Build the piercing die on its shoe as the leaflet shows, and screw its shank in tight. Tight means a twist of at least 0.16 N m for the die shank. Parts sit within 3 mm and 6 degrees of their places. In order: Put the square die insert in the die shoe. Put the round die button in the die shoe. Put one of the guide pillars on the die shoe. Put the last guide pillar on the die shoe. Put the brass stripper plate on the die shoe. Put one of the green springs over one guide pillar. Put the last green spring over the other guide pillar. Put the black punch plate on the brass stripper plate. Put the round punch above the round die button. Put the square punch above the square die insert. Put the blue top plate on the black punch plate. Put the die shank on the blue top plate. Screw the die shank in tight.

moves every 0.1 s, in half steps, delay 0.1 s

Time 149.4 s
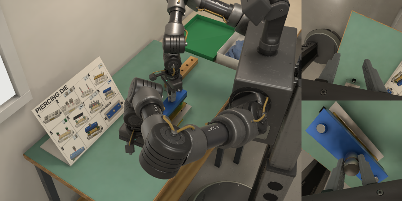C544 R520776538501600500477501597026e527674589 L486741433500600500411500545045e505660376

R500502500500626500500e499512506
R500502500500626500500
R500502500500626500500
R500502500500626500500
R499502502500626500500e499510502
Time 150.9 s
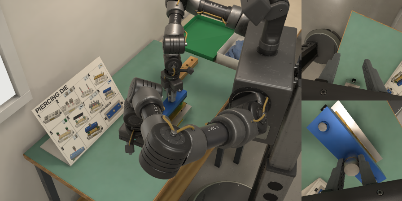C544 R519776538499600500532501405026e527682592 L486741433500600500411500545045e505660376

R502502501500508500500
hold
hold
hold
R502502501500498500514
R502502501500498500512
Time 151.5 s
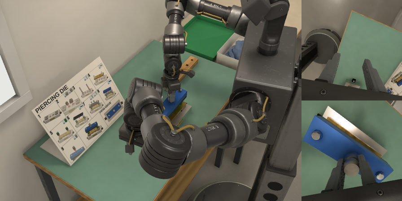C544 R519776538499600500524500403026e527682592 L486741433500600500411500545045e505660376

hold
hold
hold
hold
R500498500500476500500
R500498500500432500500
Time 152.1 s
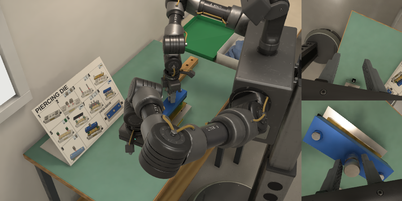C544 R520776538499600500525500403038e527682592 L486741433500600500411500545045e505660376

R500500500500394500500e500488496
R502500501500378500500
R500500500500376500500
R500500500500376500500
R500498500500374500500e503488495
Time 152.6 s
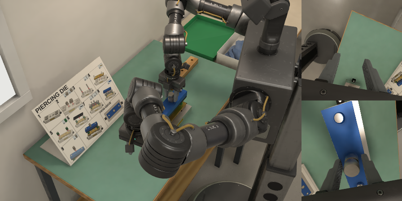C544 R520776538499600500590500457038e527680592 L486741433500600500411500545045e505660376

R502498501500374500500e503484495
R502500501500376500500e501486494
R500500500500376500500e500488496
R500500500500374500500
R500500500500374500500
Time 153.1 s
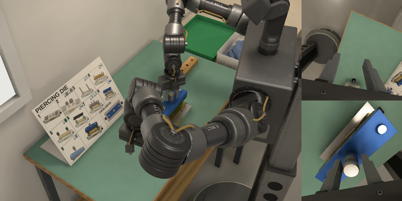C544 R520776538500600500584500555038e527677591 L486741433500600500411500545045e505660376

R500498500499374502500
R500500500499376502500e503488495
R500500500500376500500e502484492
R500500500500374500500e501486489
R500500500500374500500e501488494
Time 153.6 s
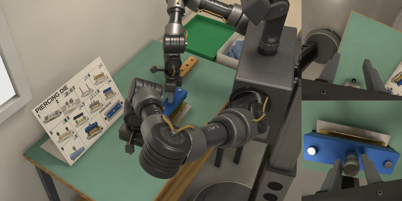C544 R520776538500600500497500600038e527674589 L486741433500600500411500545045e505660376

R500500500500374500500e501488494
R502498501500376500500e501488494
R500498500500376500500e501488494
R502498501500376500500e501488494
R500500500500374500500e502488492
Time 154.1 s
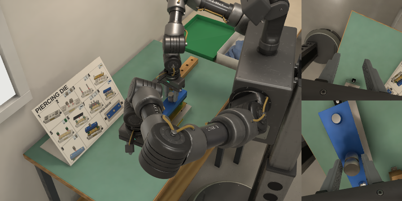C544 R519776538500600500413500549038e528672587 L486741433500600500411500545045e505660376

R500500500500374500500e502486492
R500500500500374500500e500488491
R500500500500400500500e501490494
R500500500500444500500
hold
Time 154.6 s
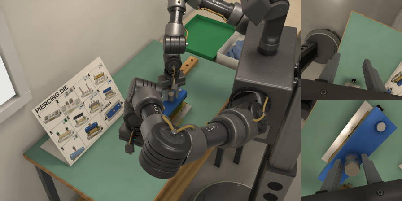C544 R520776537500600500409500459038e528669585 L486741433500600500411500545045e505660376

R500498500500498500500
hold
R500500500500500500478
hold
hold
hold
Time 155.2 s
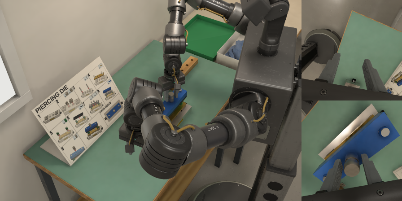C544 R520776537500600501410500456029e528669585 L486741433500600500411500545045e505660376

hold
hold
R500500500500508500500
R500500500500546500500
R500500500500588500500
R500500500500616500500
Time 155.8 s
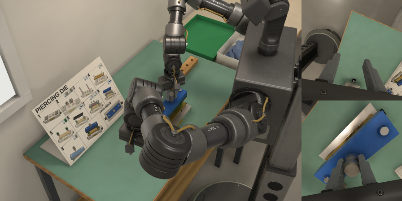C544 R519776537500600501404500472027e528670586 L486741433500600500411500545045e505660376

R502500501500624500500e500510509
R502500501500624500500e500508509
R500500500500624500500e498508508
R500500500500626500500e498512508
R500500500500624500500e500512509
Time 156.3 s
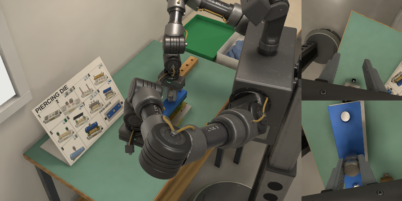C544 R519776538501600500425500566027e527673588 L486741433500600500411500545045e505660376

R500500500500626500500e500512509
R500500500500624500500e500512509
R499500502500626500500e498512508
R499500502500624500500e499512506
R500502500500624500500e499510506
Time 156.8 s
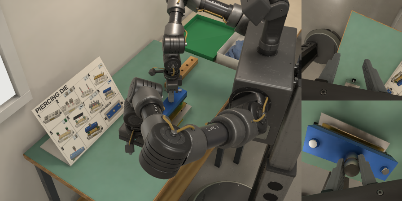C544 R519776538500600499518500598027e527676590 L486741433500600500411500545045e505660376

R500502500500624500500
R500502500500626500500
R500502500500626500500
R500502500500624500500e497510501
R500502500500626500500e498508499
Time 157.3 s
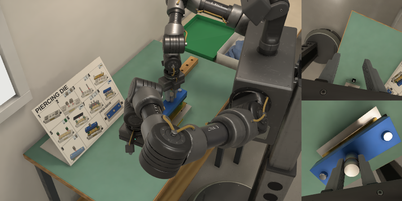C544 R519776538500600499593500536027e527679591 L486741433500600500411500545045e505660376

R500502500500624500500e498508499
R501502498500624500500e499512502
R501500498500624500500e497512501
R500500500500626500500e497512501
R500500500500624500500e497510501
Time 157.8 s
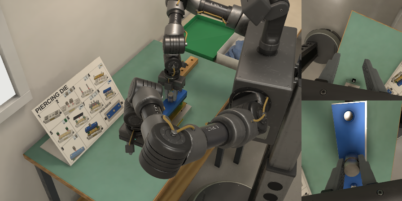C544 R520777538499600500580501439027e527681592 L486741433500600500411500545045e505660376

R500500500500618500500e499510502
R500500500500580500500
hold
R500500500500508500500
hold
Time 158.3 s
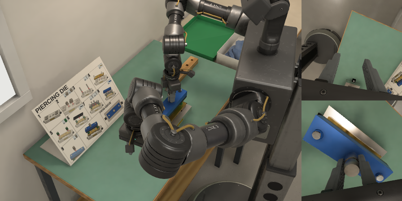C544 R520777538500600500526500403027e527682592 L486741433500600500411500545045e505660376

hold
R500500500500500500515
R500500500500500500511
hold
hold
hold
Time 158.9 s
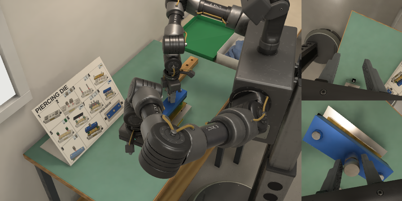C544 R519777538500600500525500403038e527682592 L486741433500600500411500545045e505660376

hold
R500500500500476500500
R500500500500432500500
R500500500500394500500
R502500501500380500500e502486496
R502500501500378500500
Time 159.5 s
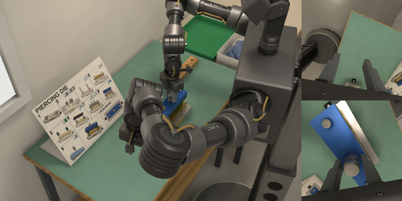C544 R520777538500600500573500432038e527681592 L486741433500600500411500545045e505660376

R502500501500376500500
R502500501500376500500
R500500500500376500500e501488494
R500500500500376500500e501486494
R498500499500376500500e501486494
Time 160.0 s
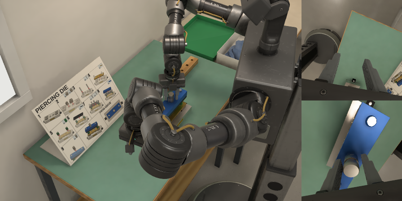C544 R520777538500600500596500527038e527679591 L486741433500600500411500545045e505660376

R500500500500376500500e500490496
R501498498500376500500e501488494
R501498498500376500500e501488494
R500500500500376500500e501488494
R500500500499376502500e500488496
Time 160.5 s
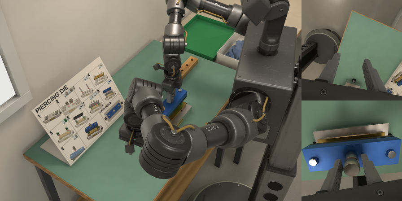C544 R519777538500600500528500596038e527676590 L486741433500600500411500545045e505660376

R500500500499376502500e500488496
R500500500500376500500e501488494
R500498500500376500500e502488492
R500498500500376500500e503488495
R502498501500376500500e503488495
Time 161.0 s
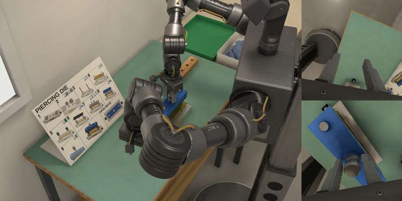C544 R519776537500600500433500574038e527673588 L486741433500600500411500545045e505660376

R502500501500376500500e501490494
R502500501500376500500e502488492
R500500500500376500500e500488491
R500500500500376500500e500488491
R500500500500378500500e500488491
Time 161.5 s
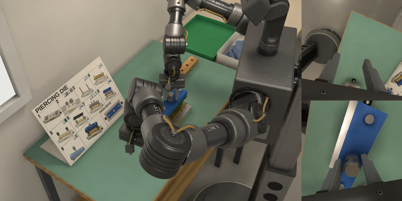C544 R520776537500600500402500481038e528670586 L486741433500600500411500545045e505660376

R500500500500378500500e500488491
R502500501500400500500e502492492
R500498500500442500500
hold
hold
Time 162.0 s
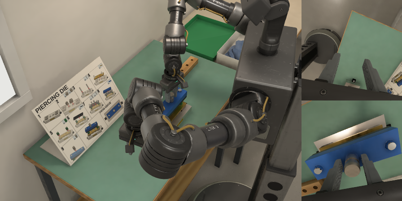C544 R520777537500600500433500425038e528668585 L486741433500600500411500545045e505660376

R500500500
R502500501500500500478
hold
hold
R500500500
R500500500500508500500
